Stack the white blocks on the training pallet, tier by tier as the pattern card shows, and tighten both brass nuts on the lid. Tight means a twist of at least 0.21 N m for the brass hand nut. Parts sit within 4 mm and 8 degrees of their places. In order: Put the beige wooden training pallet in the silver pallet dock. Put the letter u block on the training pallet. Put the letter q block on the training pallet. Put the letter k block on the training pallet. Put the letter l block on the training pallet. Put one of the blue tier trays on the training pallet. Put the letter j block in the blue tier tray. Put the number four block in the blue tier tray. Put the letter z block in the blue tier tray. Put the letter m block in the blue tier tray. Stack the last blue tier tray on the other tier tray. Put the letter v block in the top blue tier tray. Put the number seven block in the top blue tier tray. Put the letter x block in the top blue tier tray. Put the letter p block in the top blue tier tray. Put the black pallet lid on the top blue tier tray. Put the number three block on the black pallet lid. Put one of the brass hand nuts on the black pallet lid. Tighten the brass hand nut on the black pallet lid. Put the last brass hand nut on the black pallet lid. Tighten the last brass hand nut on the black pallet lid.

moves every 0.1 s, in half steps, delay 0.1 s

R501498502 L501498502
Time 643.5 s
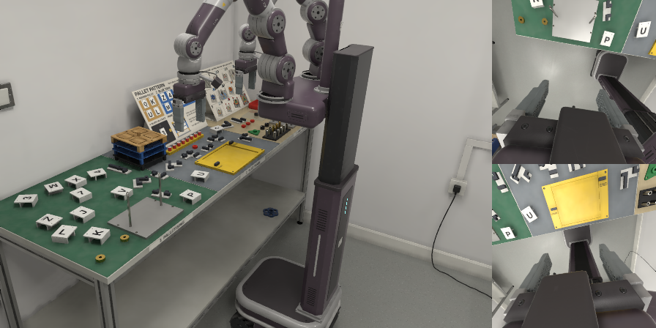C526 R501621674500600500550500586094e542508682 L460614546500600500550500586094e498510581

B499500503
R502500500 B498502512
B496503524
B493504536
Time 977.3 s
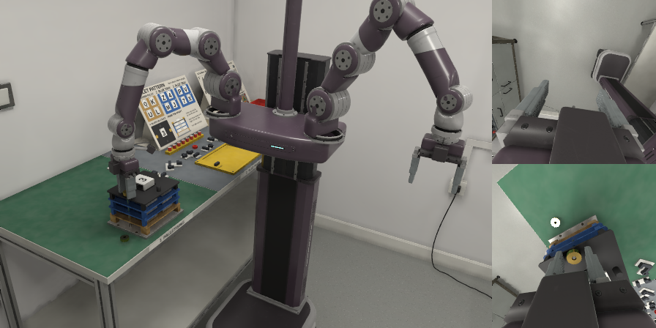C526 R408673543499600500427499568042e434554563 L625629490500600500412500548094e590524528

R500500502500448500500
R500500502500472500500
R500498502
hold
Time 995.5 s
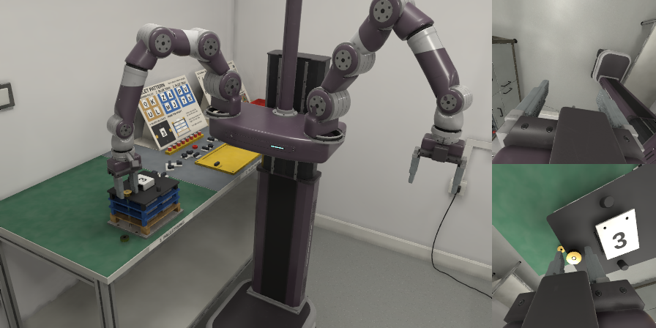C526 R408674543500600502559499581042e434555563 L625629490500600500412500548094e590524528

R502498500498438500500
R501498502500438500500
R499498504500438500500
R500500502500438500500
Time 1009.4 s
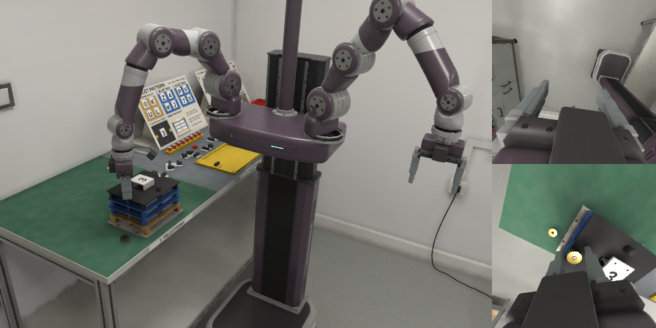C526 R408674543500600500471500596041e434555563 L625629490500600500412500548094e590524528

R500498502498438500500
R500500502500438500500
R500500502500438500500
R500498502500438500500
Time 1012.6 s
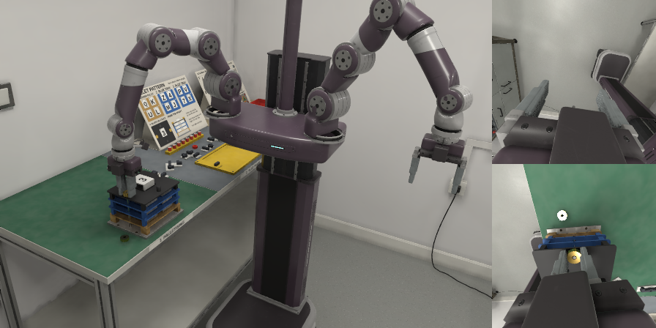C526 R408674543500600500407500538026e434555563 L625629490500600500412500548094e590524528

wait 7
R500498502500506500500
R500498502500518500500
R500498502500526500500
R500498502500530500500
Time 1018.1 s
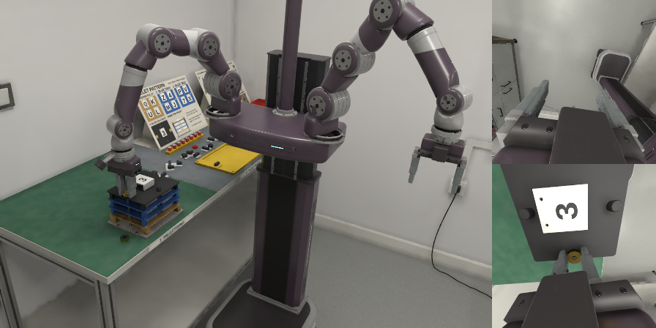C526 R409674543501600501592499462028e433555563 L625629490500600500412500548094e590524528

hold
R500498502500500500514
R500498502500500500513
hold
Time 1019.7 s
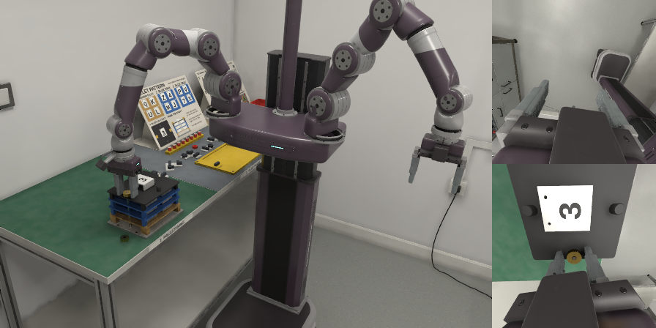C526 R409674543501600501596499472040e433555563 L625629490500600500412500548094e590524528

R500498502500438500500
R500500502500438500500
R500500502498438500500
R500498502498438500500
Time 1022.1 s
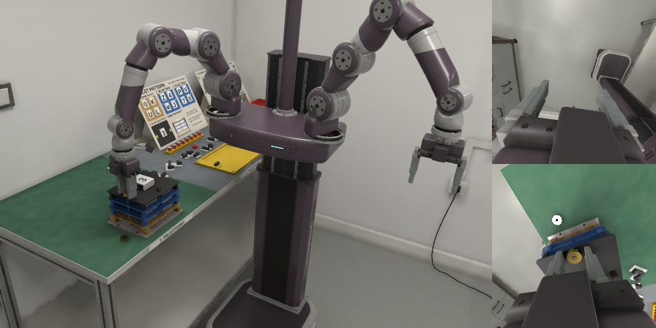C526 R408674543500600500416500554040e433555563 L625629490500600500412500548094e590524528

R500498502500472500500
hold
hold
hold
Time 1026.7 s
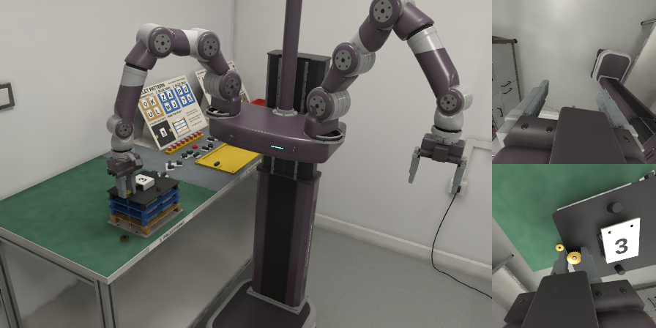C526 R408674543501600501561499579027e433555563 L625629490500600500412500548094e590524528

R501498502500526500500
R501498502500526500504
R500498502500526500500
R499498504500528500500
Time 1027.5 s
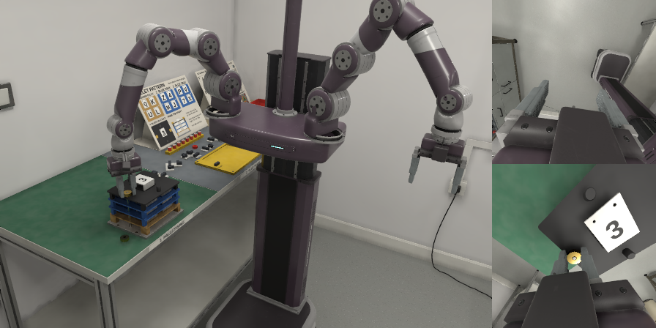C526 R408674543501600501588499547028e433555563 L625629490500600500412500548094e590524528

R501500502500526500500
R500498502500526500500
R500498502500528500500
R500498502500528500500
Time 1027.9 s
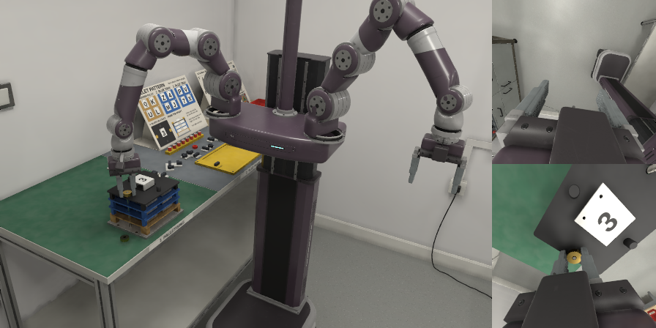C526 R408674543501600501595499531028e433555563 L625629490500600500412500548094e590524528

R500498502500526500500
R500498502500526500500
R500498502500534500500
R500498502500554500500
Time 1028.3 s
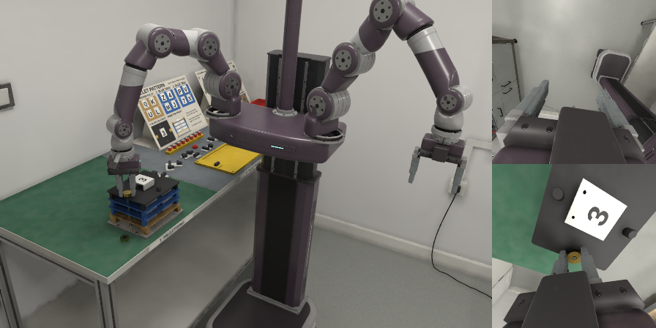C526 R408674543502600501599498511027e433555563 L625629490500600500412500548094e590524528

R500498502502572500504
R500498502502568500500
R500500502500538500504
R500500502
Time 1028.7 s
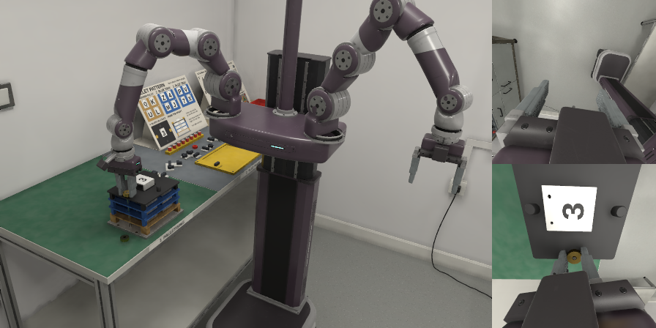C526 R409674543501600501593499464028e433555563 L625629490500600500412500548094e590524528

hold
hold
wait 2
R500498502500500500515
R500498502500500500513
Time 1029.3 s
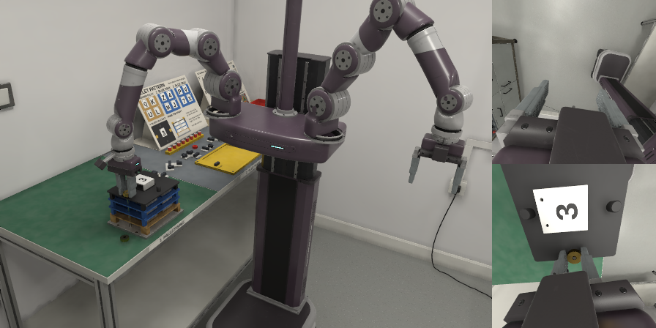C526 R409674543501600500593499462027e433555563 L625629490500600500412500548094e590524528

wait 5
R500500502
hold
hold
hold
R501498502500490500500
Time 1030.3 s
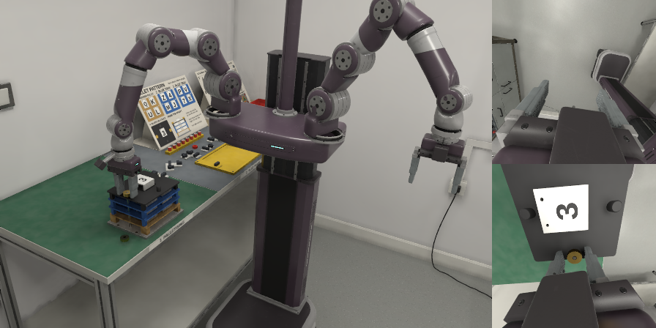C526 R408674543501600501593499462040e433555563 L625629490500600500412500548094e590524528

R501498502500466500500
R500498502498446500500
R500500502498440500500
R500500502500438500500
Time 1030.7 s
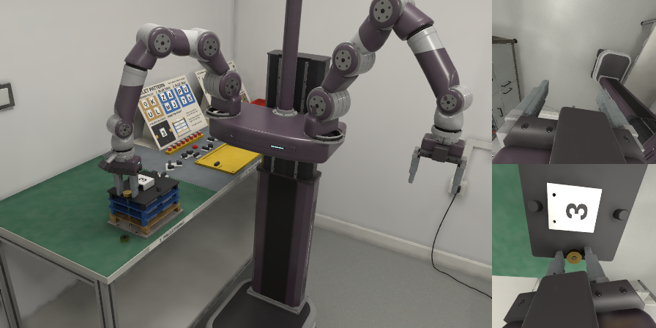C526 R409674543501600501599499484040e433555563 L625629490500600500412500548094e590524528

R500498500500438500500
R500498500498438500500
R501498502498438500500
R501500504500438500500
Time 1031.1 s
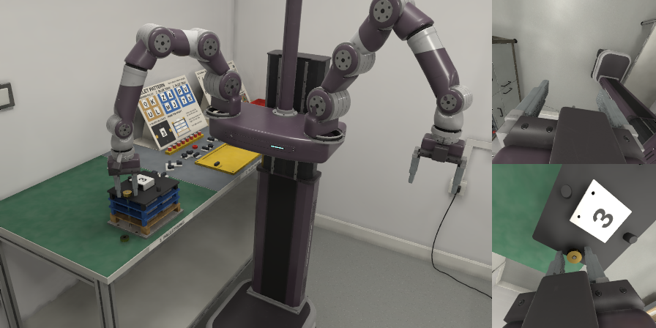C526 R409674543501600501595499530040e433555563 L625629490500600500412500548094e590524528

R500500502500440500500
R500498502500440500500
R500498502500438500500
R500498502498438500500
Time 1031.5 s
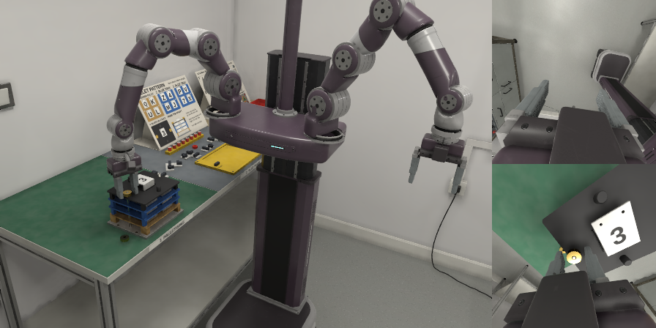C526 R409674543501600501568499573040e433555563 L625629490500600500412500548094e590524528

R500500502498438500500
R500500502500438500500
R500500502500438500500
R500498502500438500500
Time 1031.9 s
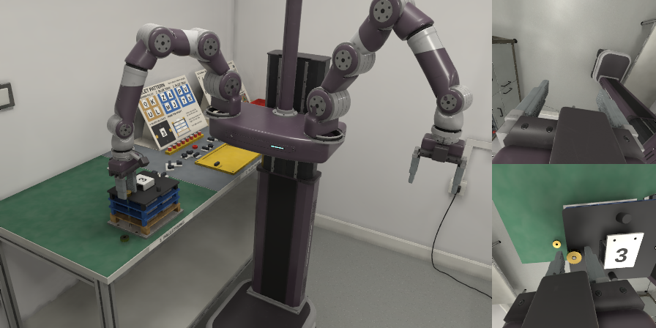C526 R408674543500600501533499594040e433555563 L625629490500600500412500548094e590524528

R501498502500438500500
R501498502500438500500
R500498502500438500500
R500498502498438500500
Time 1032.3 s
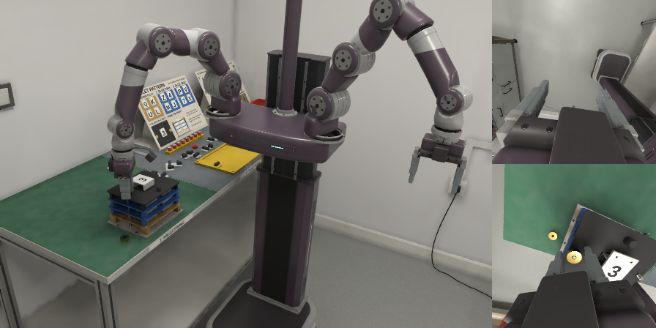C526 R408674543500600501481499598040e434555563 L625629490500600500412500548094e590524528

R500500502498440500500
R499500504500440500500
R500500502500438500500
R500498502500438500500
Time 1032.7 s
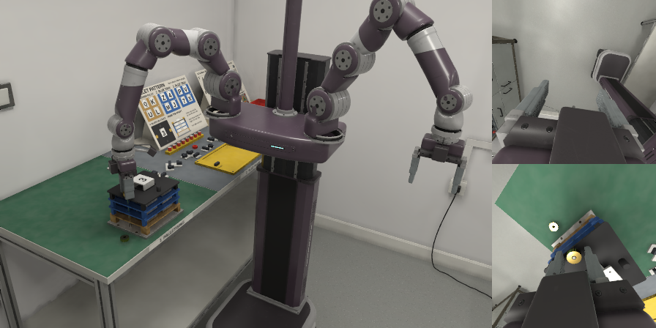C526 R408674543500600500444500583040e433555563 L625629490500600500412500548094e590524528

R500498502500438500500
R500498502500438500500
R500498502500448500500
R501498502500472500500
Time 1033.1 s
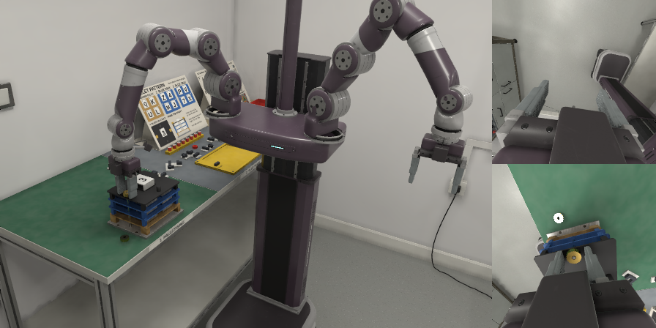C526 R408674543500600500413500549040e433555563 L625629490500600500412500548094e590524528

hold
hold
R500500502
hold
hold
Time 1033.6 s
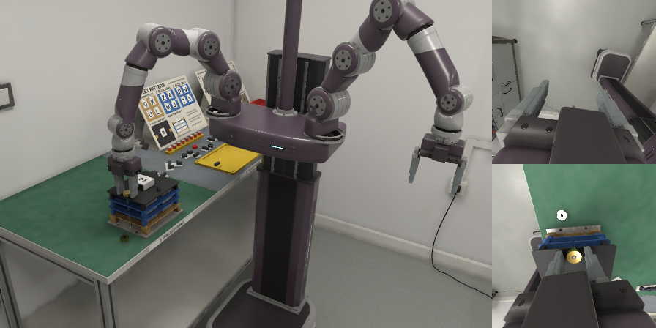C526 R408674543500600500407500538040e433555563 L625629490500600500412500548094e590524528

hold
R500498502500500500493
hold
hold
R501500502498500500493
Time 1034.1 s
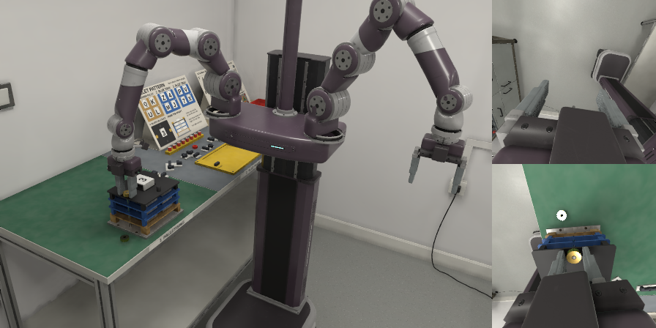C526 R408674543500600500407500538033e433555563 L625629490500600500412500548094e590524528

hold
R500500502500500500493
hold
hold
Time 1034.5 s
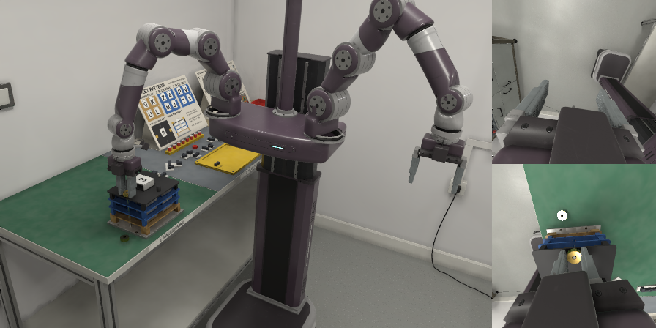C526 R408674543500600500407500538027e433555563 L625629490500600500412500548094e590524528

hold
hold
hold
hold
R500498502
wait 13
R500498502500512500500
R500498502500544500500
R500498502500570500500
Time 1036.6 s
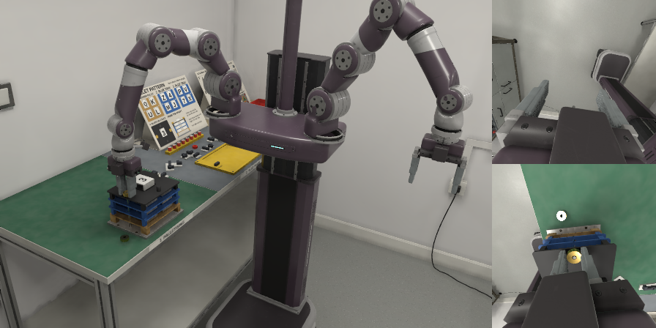C526 R408674543500600500410500545028e433555563 L625629490500600500412500548094e590524528

R500500502500578500504
R499500504500580500500
R500500502500580500504
R499498504500580500504
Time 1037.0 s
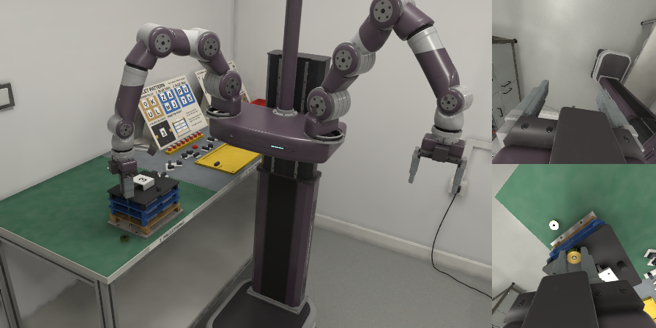C526 R408674543500600500450500587028e433555563 L625629490500600500412500548094e590524528

R499498504500580500500
R499498504500580500500
R501500502502580500500
R501500502502580500504
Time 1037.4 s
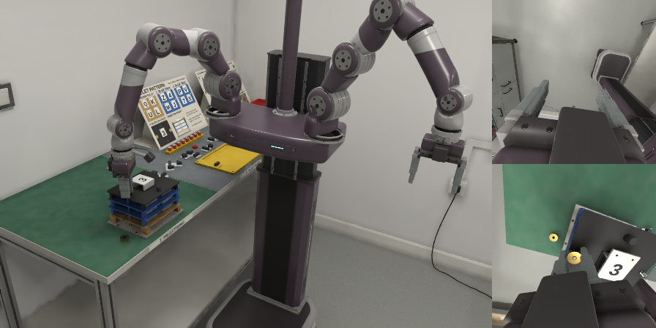C526 R408674543500600501515499599027e433555563 L625629490500600500412500548094e590524528

R501500502500580500504
R500498502500574500500
R499498504500552500504
R500498502500534500500
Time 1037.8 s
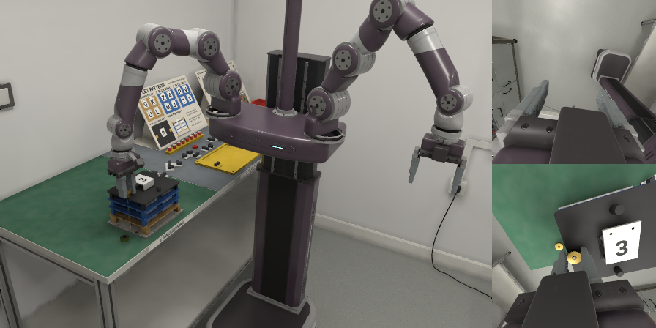C526 R408674543501600501561499579027e433555563 L625629490500600500412500548094e590524528

R501498502500528500504
R501498502500526500500
R500498502500526500504
R500500502500526500500
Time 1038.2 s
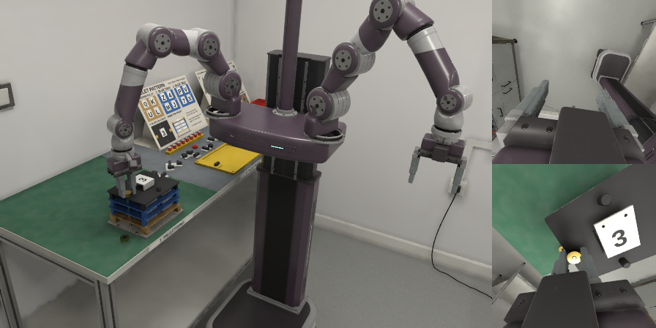C526 R408674543501600500574499568026e433555563 L625629490500600500412500548094e590524528

R500500502500528500500
R500500502500528500500
R500498502500528500500
R500498502500528500504
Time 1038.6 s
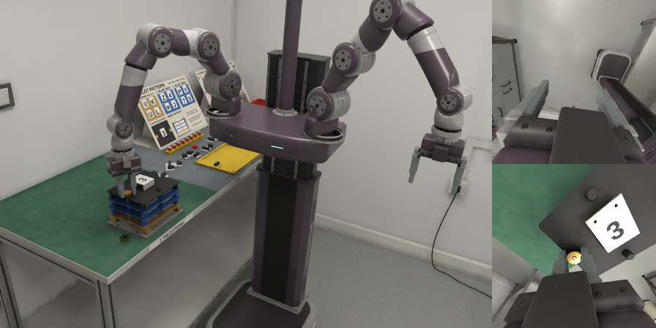C526 R408674543501600501586499552027e433555563 L625629490500600500412500548094e590524528

R500498502500528500500
R500498502500526500500
R500498502500526500500
R500498502500526500500
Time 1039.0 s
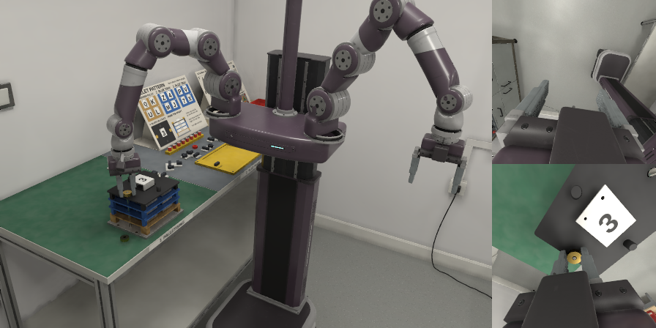C526 R408674543501600501594499534028e433555563 L625629490500600500412500548094e590524528

R500498502500528500500
R500500502500528500500
R500500500500526500500
R500500500500534500500
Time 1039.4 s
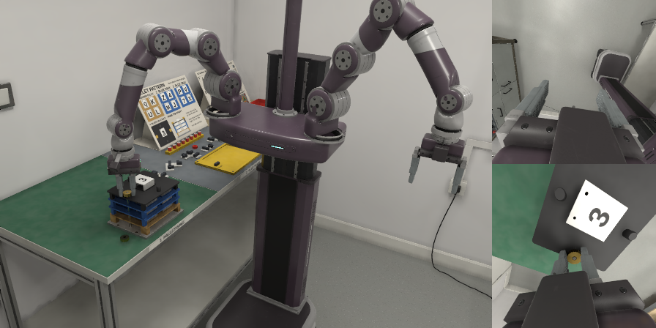C526 R408674543501600501599499511027e433555563 L625629490500600500412500548094e590524528

R501498502500554500500
R501498504500572500500
R501498504500566498500
R500498502500538498500
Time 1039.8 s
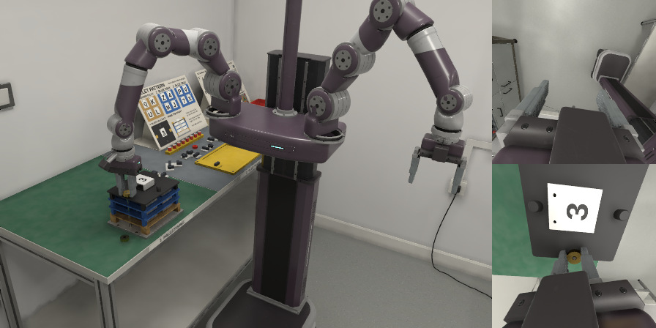C526 R409674543501600500596499472028e433554563 L625629490500600500412500548094e590524528

hold
hold
R500498502500500500515
R500498502500500500513
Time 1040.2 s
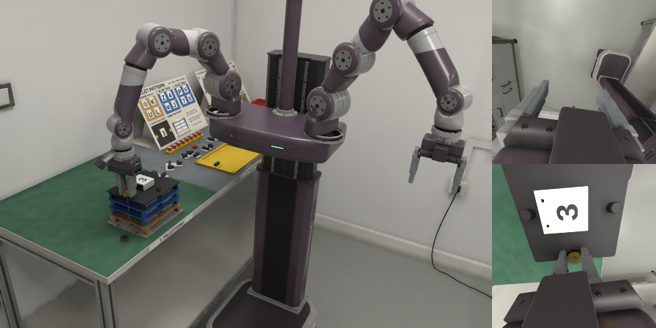C526 R409674543502600500593498462027e433555563 L625629490500600500412500548094e590524528

hold
hold
hold
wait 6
R500500502500490500500
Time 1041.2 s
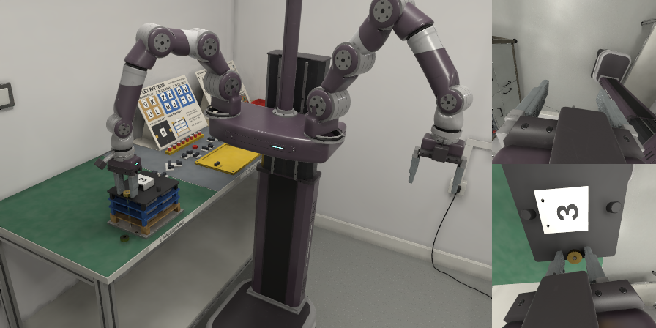C526 R409673543502600501593498462040e433555563 L625629490500600500412500548094e590524528

R500500502500466500500
R500498502498446500500
R500498502498438500500
R500500502500438500500
